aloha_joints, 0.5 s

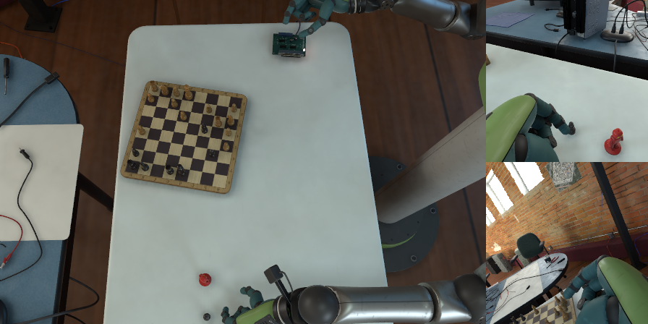R joints -14 17 8 131 22 -37 68, 499 -247 266, 68 64 -36, 73 -66 18, 21, tips 15 21 124, 15 72 125, 6 43 74, -10 40 66, -21 39 59. L joints 19 26 -3 84 18 -56 58, 652 375 103, 37 -39 -84, -71 -71 1, 26, tips 15 -19 124, 15 -76 125, 6 -43 74, -10 -40 66, -21 -39 60. Camera 639 374 1021, -1 -34 -94, -100 2 1
[0.325, 0.455, -0.054, 1.472, 0.311, -0.970, 1.017, 0.27, 0.015, -0.019, 0.124, 0.015, -0.076, 0.125, 0.006, -0.043, 0.074, -0.010, -0.040, 0.066, -0.021, -0.039, 0.060, -0.248, 0.305, 0.142, 2.282, 0.387, -0.650, 1.182, 0.22, 0.015, 0.021, 0.124, 0.015, 0.072, 0.125, 0.006, 0.043, 0.074, -0.010, 0.040, 0.066, -0.021, 0.039, 0.059]

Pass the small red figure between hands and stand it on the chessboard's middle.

[0.434, 0.311, -0.070, 1.160, 0.222, -0.697, 1.052, 0.17, 0.015, -0.025, 0.124, 0.015, -0.070, 0.125, 0.006, -0.044, 0.075, -0.010, -0.040, 0.066, -0.021, -0.039, 0.060, -0.248, 0.306, 0.142, 2.282, 0.388, -0.650, 1.182, 0.22, 0.015, 0.021, 0.124, 0.015, 0.072, 0.125, 0.006, 0.043, 0.075, -0.010, 0.040, 0.066, -0.021, 0.039, 0.059]
